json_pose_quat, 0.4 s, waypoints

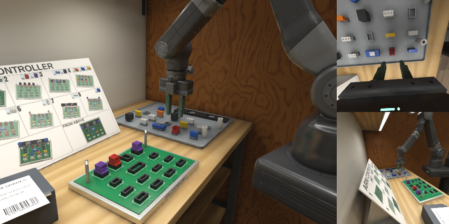R 517 90 95, 0 1 -100, -94 -33 0, 38. Base. Camera -105 638 375, 73 -61 -32, -63 -78 4
{"arm": {"position": [0.517, 0.090, 0.095], "rotation": [0.002, -0.817, 0.577, 0.002], "gripper": 0.038}, "base": [0.000, 0.000, 0.000]}

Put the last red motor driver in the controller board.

{"arm": {"position": [0.524, 0.070, 0.060], "rotation": [0.000, -0.816, 0.577, 0.000]}}
